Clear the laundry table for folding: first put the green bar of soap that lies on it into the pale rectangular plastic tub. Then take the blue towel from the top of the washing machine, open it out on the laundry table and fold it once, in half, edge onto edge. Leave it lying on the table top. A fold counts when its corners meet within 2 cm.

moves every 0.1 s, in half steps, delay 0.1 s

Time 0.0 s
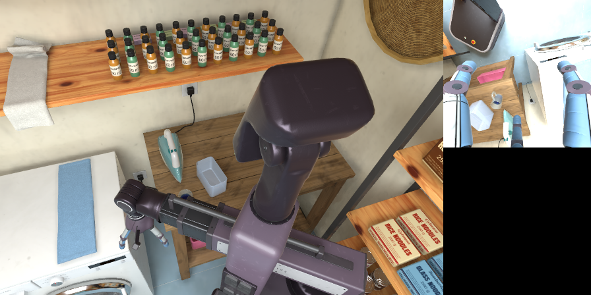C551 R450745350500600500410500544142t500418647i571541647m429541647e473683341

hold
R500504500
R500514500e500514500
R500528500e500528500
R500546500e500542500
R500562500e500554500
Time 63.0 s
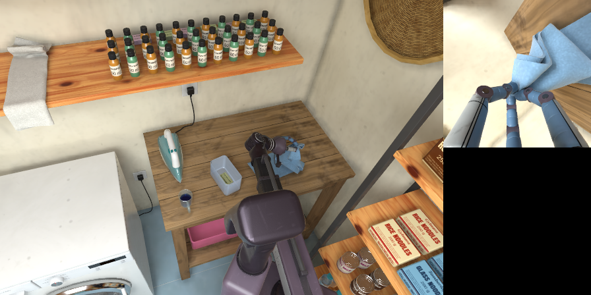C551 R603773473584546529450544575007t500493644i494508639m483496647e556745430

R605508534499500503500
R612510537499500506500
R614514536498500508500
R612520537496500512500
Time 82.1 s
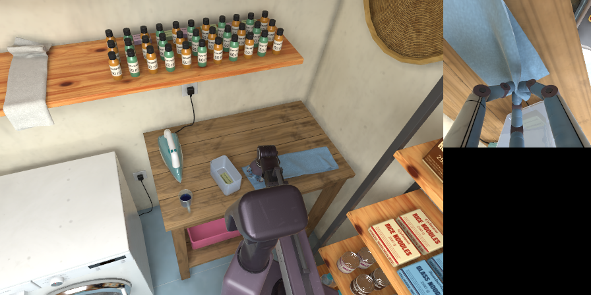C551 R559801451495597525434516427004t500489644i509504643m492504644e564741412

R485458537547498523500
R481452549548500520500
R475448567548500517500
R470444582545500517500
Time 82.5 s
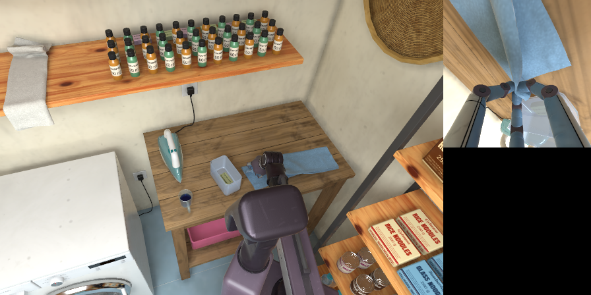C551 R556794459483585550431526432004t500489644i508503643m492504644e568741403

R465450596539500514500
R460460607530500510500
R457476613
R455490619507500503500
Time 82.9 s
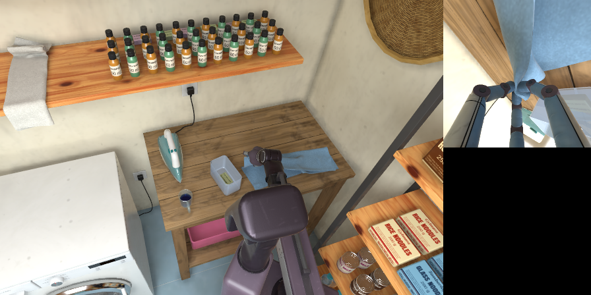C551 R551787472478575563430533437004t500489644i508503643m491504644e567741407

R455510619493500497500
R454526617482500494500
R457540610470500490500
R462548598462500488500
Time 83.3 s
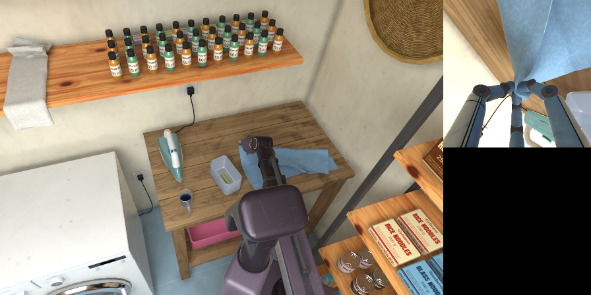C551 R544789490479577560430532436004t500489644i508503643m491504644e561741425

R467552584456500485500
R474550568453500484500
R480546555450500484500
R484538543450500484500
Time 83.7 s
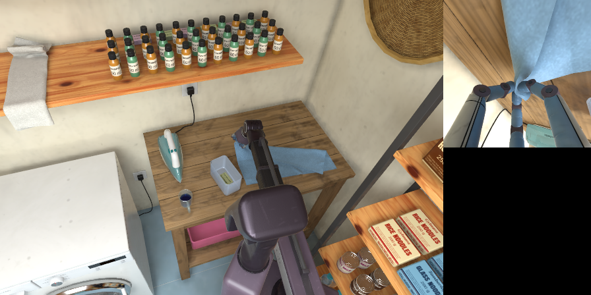C551 R539797502485590542432522430004t500489644i508503643m492504644e553741449

R487532536450500484500
R489524528452500483500
R494516520458500486500
R495510515465500489500
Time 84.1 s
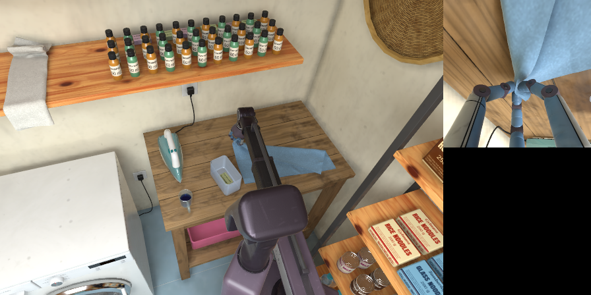C551 R537802507494598518434509426004t500489644i509504643m492504644e546741469

R498504508477500493500
hold
hold
hold
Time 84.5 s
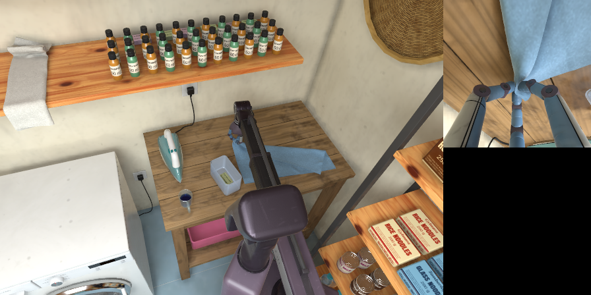C551 R537803508498600506434503425004t500489644i509504643m492504644e543741479

R500500500
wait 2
R500508500e498508501
R500520500e498520501
R500528500e498528501
R500526500e498526501
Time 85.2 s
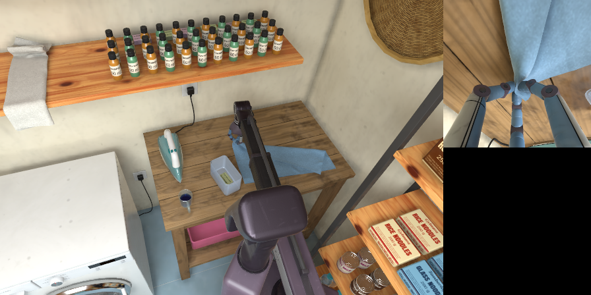C551 R537804508498600505434503425004t500489644i509504643m492504644e543743480

hold
R500506500
hold
hold
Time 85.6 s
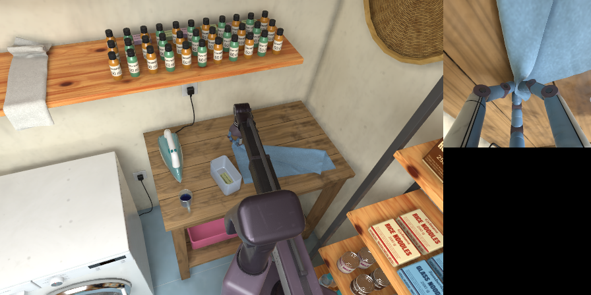C551 R537807508498600505434503425004t500489644i509504643m492504644e543745480

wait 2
Rt500525482i469483472m531483471
Rt500508493i485493489m515492488
Rt500483501i512508501m487508501
Rt500470503i526517503m473516503
Rt500468503i529519503m470519503
Rt500482501i521513502m479513502
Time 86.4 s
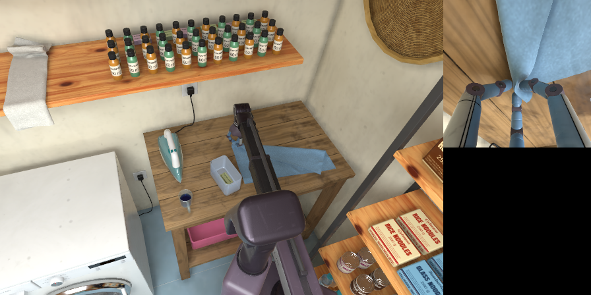C551 R537807508498600505434503425026t500475645i517509644m483509645e543745480

Rt500495500i508505500m492505500
Rt500501500
Rm501499500
Ri499499500
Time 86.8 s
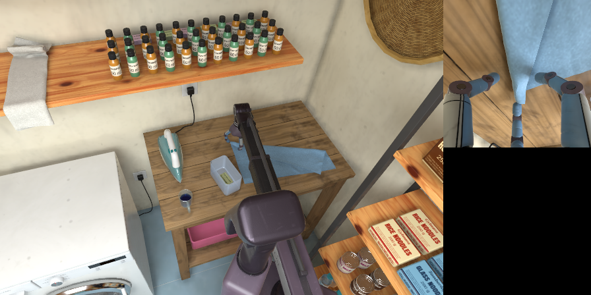C551 R537807508498600505434502425068t500458647i536521646m464521647e543745480

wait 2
R500496500
R500484500e498484501
R500468500e498468501
R500456500e498456501
R500454500e498454501
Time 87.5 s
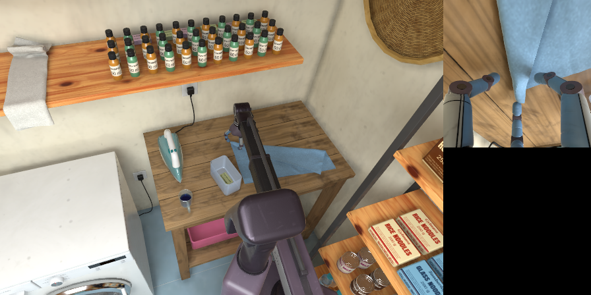C551 R537805508498600505434502425067t500458647i536521646m464521647e543744480

R500466500e500466500
hold
hold
hold
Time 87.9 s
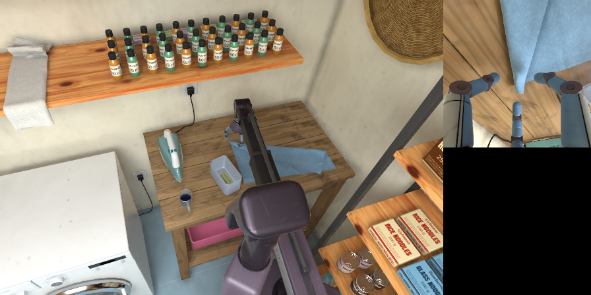C551 R537799508498600505434503425067t500458647i536521646m464521647e543738480

hold
R516500495500508500500
R530500488500516500500
R554500481501530502500
R570500473501540502500
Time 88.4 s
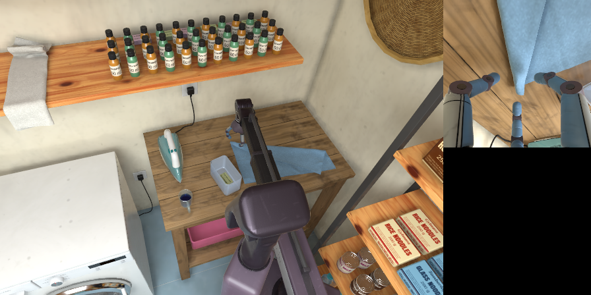C551 R539799507498600505431502428067t500458647i536521646m464521647e544738479

R584500469500546504500
R590500466500550504500
R594500466500552504500
R594500466500552504500
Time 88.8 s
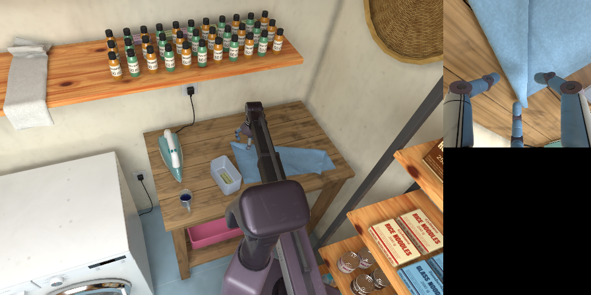C551 R551799502497600506416501446067t500458647i536521646m464521647e554738474

R594500466500552504500
R591500465500552504500
R591500465500552504500
R591500465500552504500
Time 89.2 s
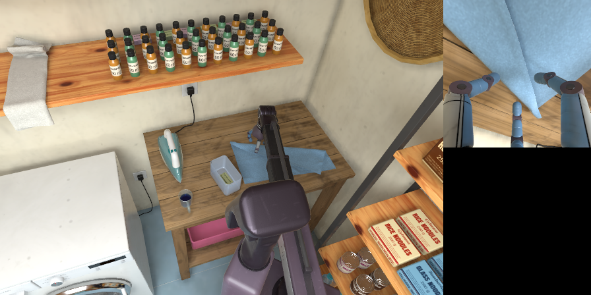C551 R565799497497600507404499471067t500458647i536521646m464521647e567738469

R594500466500552504500
R594500466500552504500
R594500466500552504500
R594500466500550504500
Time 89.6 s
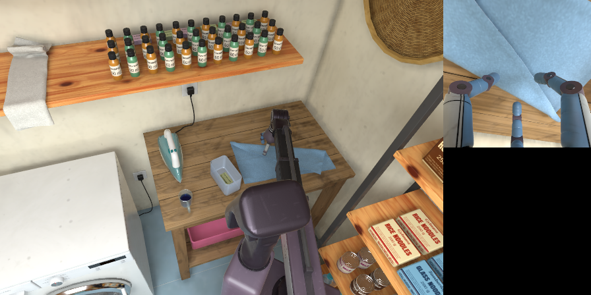C551 R579799492496600508400496498067t500458647i536521646m464521647e579738463

R592500467500550504500
R592500467501550506500
R594500466501552506500
R593500464501552506500
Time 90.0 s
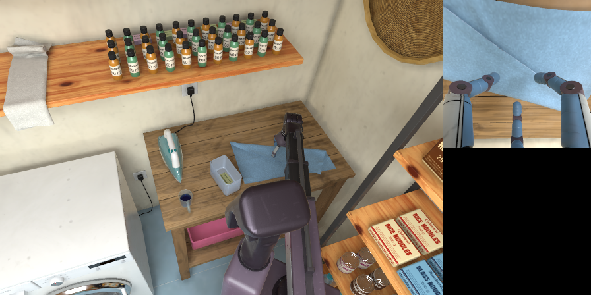C551 R593799488496599510403494524067t500458647i536521646m464521647e592738457

R593500464501552506500
R591500465499552506500
R592500467499552506500
R592498467499552506500
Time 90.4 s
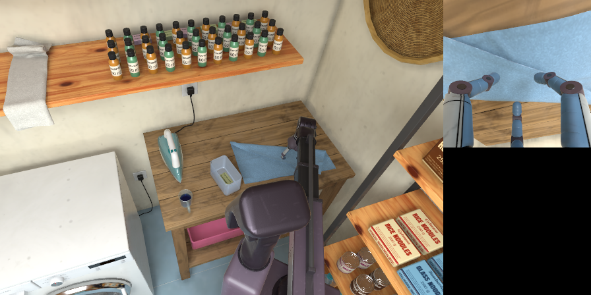C551 R607799482495599511413490549067t500458647i536521646m464521647e604738451

R594498466500552507500
R593498464500552507500
R593500464500552507500
R594500466500550507500
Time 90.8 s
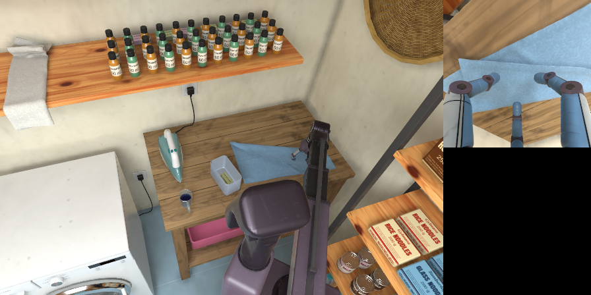C551 R621799477495599512430488570067t500458647i536521646m464521647e616738446

R592500467500550507500
R591500468500550507500
R578498471500544507500
R564498475500536504500
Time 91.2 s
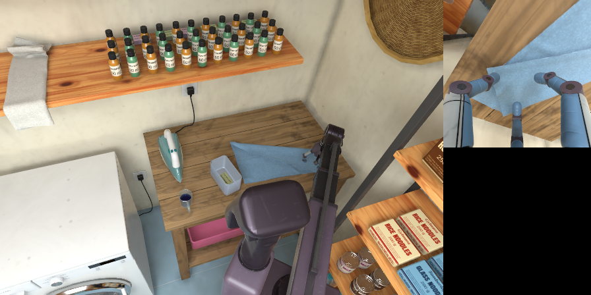C551 R637799472494599514454485588067t500458647i536521646m464521647e631738440

R542500484499522503500
R523500491
hold
R502500499500502500500
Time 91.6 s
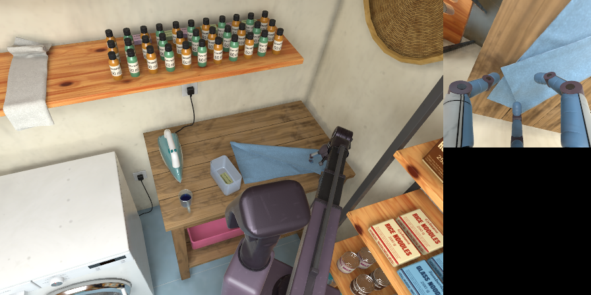C551 R642799470494599514463485591067t500458647i536521646m464521647e635738438

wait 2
Rt500495500i491495500m508496500
Ri491495503m509495503
Ri491495503m509495503
Ri490494502m511494501
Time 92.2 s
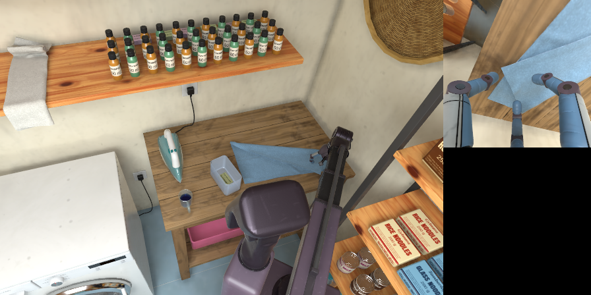C551 R642799470494599514463484592061t500455647i530518647m469518647e635738438

Ri487492499m514492499
Ri486492497m515492497
Ri490494498m510494498
hold
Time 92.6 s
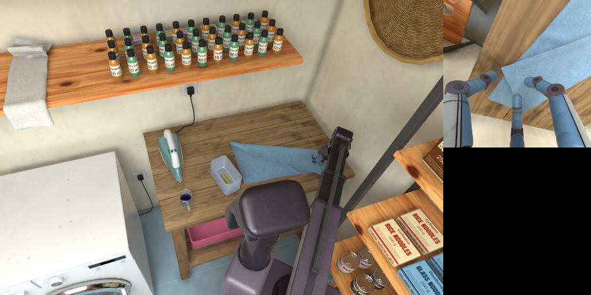C551 R642799470494599514463484592042t500454647i518510648m483510648e635738438

hold
hold
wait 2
R502504499
R502518499e500518500
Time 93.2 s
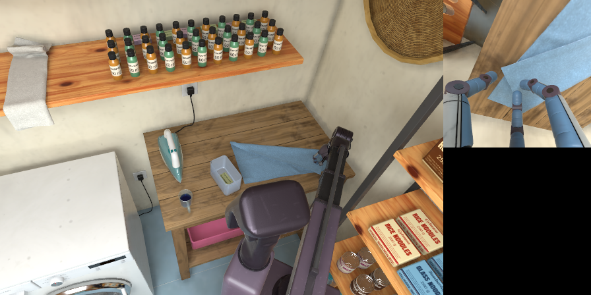C551 R642799470494599514463484592033t500453647i512507647m488507647e635738438

R500536500e500536500
R500552500e499550503
R501558502e498558501
R501552502e500552500
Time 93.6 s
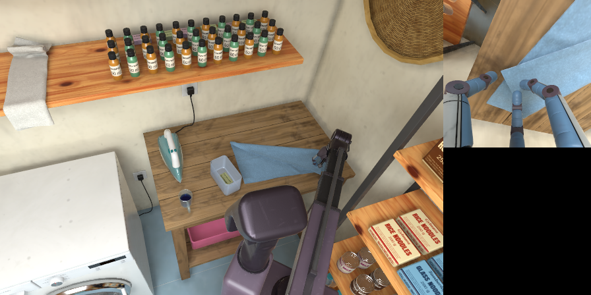C551 R642804470494599514463484592033t500453647i512507647m488507647e635742438

hold
R500518500
hold
hold
